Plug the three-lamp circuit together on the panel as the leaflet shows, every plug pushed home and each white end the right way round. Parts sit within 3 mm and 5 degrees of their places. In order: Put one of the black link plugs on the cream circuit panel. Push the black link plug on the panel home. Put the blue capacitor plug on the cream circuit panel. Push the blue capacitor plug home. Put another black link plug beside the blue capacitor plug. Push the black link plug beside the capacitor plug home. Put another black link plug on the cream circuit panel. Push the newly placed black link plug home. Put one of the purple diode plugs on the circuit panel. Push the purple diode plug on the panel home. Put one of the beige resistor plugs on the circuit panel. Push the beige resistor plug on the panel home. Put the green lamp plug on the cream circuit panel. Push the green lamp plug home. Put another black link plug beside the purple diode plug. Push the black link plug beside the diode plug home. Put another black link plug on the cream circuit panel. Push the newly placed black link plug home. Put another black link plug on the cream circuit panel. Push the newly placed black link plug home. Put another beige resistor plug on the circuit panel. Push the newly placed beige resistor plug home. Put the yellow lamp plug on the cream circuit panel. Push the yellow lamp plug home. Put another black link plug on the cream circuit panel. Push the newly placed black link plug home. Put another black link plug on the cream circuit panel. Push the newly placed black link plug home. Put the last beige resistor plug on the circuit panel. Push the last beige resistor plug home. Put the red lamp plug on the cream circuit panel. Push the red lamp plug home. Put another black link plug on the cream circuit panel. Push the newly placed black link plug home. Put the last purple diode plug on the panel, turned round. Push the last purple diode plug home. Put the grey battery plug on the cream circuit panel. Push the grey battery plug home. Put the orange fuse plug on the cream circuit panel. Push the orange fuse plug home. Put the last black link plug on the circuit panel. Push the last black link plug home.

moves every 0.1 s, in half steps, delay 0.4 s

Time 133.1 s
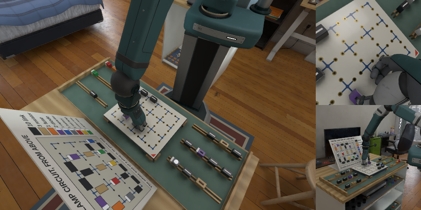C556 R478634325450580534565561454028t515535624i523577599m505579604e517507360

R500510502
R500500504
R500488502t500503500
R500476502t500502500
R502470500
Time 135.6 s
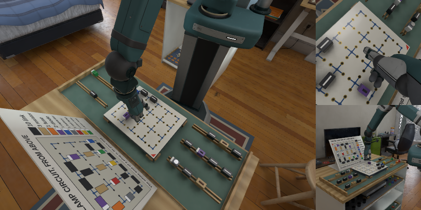C556 R478624333459580544554560441000t564596580i522569599m505572605e518498367

R497508541500532500500
R497508541500532500500
R493508539500532500500
R493508539502532498500
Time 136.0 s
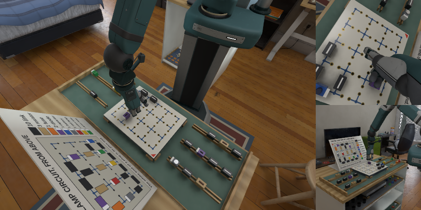C556 R477624340468580551541560431000t564596580i522569599m505572605e516496371

R495506541502532498500
R497506541500532500500
R495506539500532500500
R495508541500532500500
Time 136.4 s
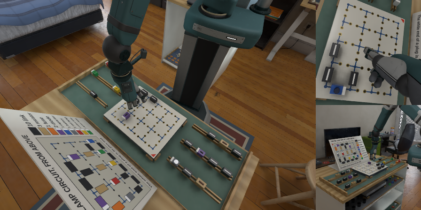C556 R477624349482580558523560424000t564596580i522569599m505572605e514494375

R495510541500532500500
R495510541500532500500
R495508539500532500500
R495508539500532500500
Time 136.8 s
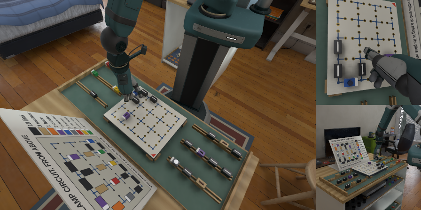C556 R476623360499580561501561420000t564596580i522569599m505572605e512492380

R495508541500532500500
R495510543500532500500
R495508541500530500500
R495506537500528500500
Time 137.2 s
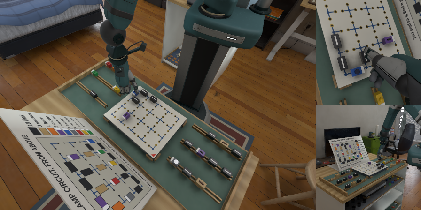C556 R476624367512580559483560422000t564596580i522569599m505572605e510491385

R496506533500524500500
R498508531500522500500
R497510527500520500500
R499514522500516500500
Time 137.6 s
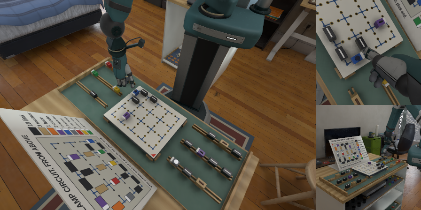C556 R475624377527580554464560429000t564596580i522569599m505572605e508489391

R500520518500512500500
R500526514500510500500
R497530508500508500500
R497530506500504500500
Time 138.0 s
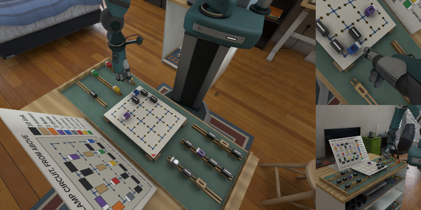C556 R475624382534580550455560434000t564596580i522569599m505572605e507489395

R499524504500502500500
R500516502
R500512500
hold
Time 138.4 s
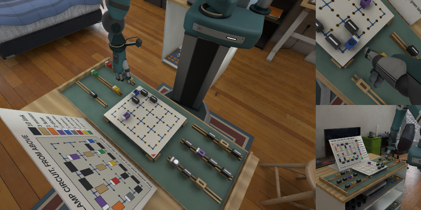C556 R475629384537580548451561437000t564596580i522569599m505572605e504492395

hold
hold
Rt504492505
Rt502493503
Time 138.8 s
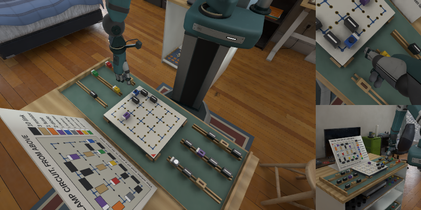C556 R475630384537580548451560437000t564596580i522569599m505572605e503493395

Rt510487505
Rt524472506
Rt524472505
Rt521470503
Rt513472502
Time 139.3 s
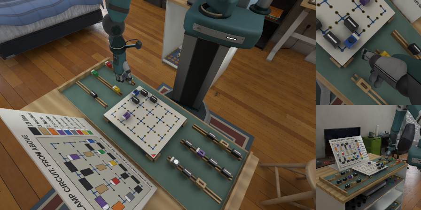C556 R475630384537580548451560437000t571585585i522569599m505572605e503493395

Rt509473502
Rt504475504
Rt501475503
Rt497476505
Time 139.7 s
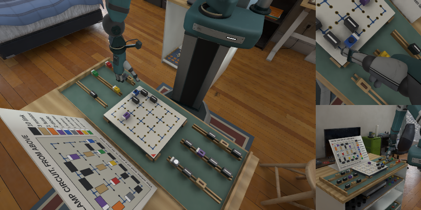C556 R475630384537580548451560437007t597548590i522569599m505572605e503493395

Rt495478504
Rt502481496
Rt493478502
hold
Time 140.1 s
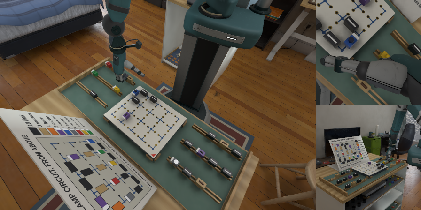C556 R475630384537580548451560437034t598522594i522569599m505572605e503493395

Rt490489506
Rt488494508
Rt487495509
Rt484496510
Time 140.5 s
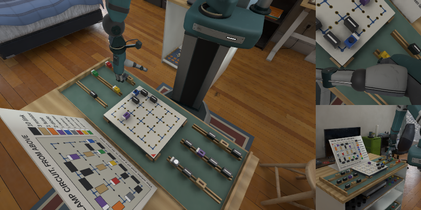C556 R475630384537580548451560437059t592496597i522569599m505572605e503493395

Rt485497508
Rt486498507
Rt485498506
Rt484498506
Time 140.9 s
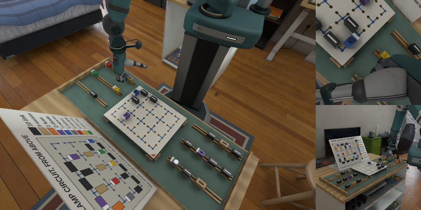C556 R475630384537580548451560437067t576489607i522569599m505572605e503493395

Rt484499505
Rt483499505
Rt495510503
Rt485521505
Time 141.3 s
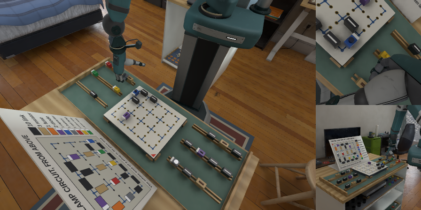C556 R475630384537580548451560437069t554486617i522569599m505572605e503493395

Rt484535506
Rt482531504
Rt485526501
Rt487521498
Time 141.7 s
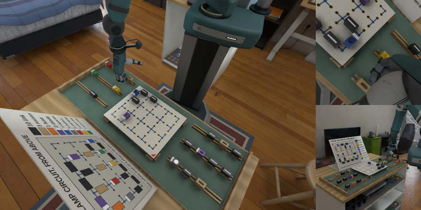C556 R475630384537580548451560437055t538500624i522569599m505572605e503493395

hold
hold
hold
hold
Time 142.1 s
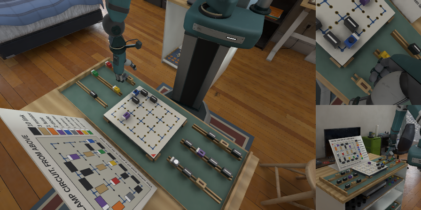C556 R475630384537580548451560437025t520530626i522569599m505572605e503493395

Rt500501500
R500510500
R500514500
R500518500
R502524500
R502528500
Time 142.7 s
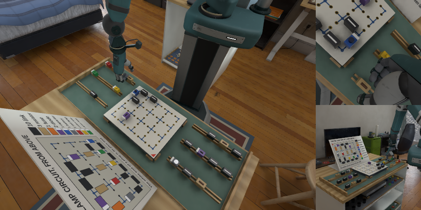C556 R475630384537580548451560437017t516538624i522569599m505572605e503493395

R500532502
R498532502
R498530500
R500526500
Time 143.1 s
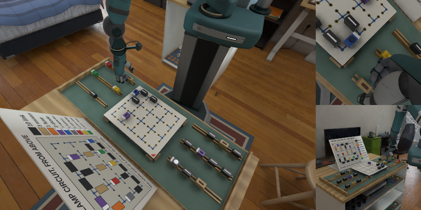C556 R475633384537580548451561437017t516538624i522569599m505572605e501495394

R502522500
R502518500
R502514502
R502510504
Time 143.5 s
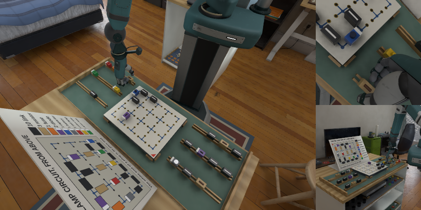C556 R475638384537580548451561437017t516538624i522569599m505572605e499499393

R502508504
R502508504
hold
hold
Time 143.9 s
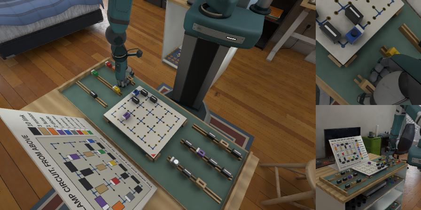C556 R475640385537580548451561437017t516538624i522569599m505572605e498500393

hold
Rt501510496
hold
Rt502510496
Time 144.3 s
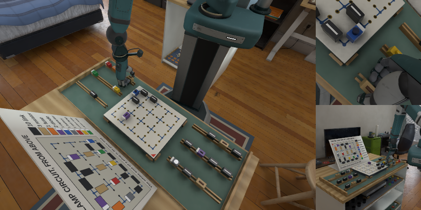C556 R475640385537580548451560437017t516538624i522569599m505572605e498500393

Rt502510496
Rt501510496
hold
hold
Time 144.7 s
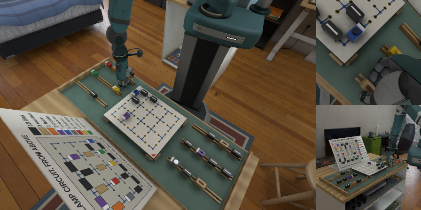C556 R475640385537580548451560437012t517545622i522570599m505573605e498500393

Rt502508496
hold
hold
R500506500
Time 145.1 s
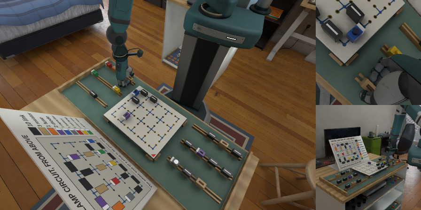C556 R475640385537580548451560437011t516546622i522570600m505574605e498500393

hold
R500504500
R500500500
R500494500
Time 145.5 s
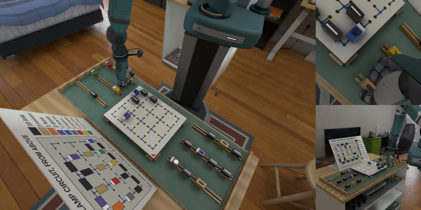C556 R475640385537580548451560437011t517546621i522571600m505574605e498500393

R500490500
R500486500
R500484500
R500482498
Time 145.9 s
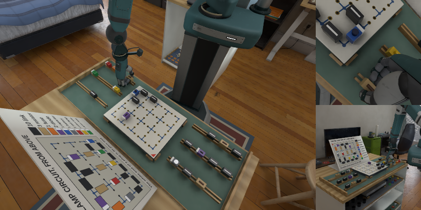C556 R475638385537580548451560437011t517546621i522571600m505574605e499498394

R500478496500498500500
R500478496500496500500
R501480494500494500500
R501484490500490498500
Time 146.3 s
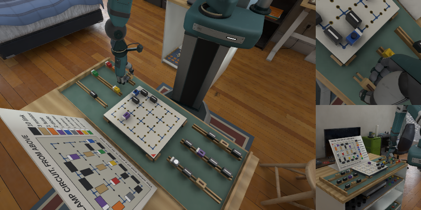C556 R475632385537580548451560437011t517546621i522571600m505574605e502494395

R502486488500486500500
R504492483500484500500
R504496481500480500500
R503500477500476500500
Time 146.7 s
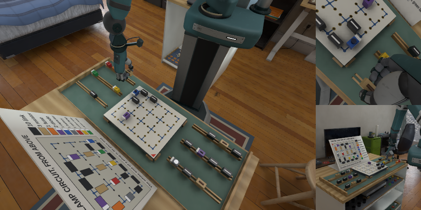C556 R475626383534580550455560434011t517546621i522571600m505574605e505490395

R505504473500474500500
R506506469500472498500
R508508469500470498500
R508508469500468500500
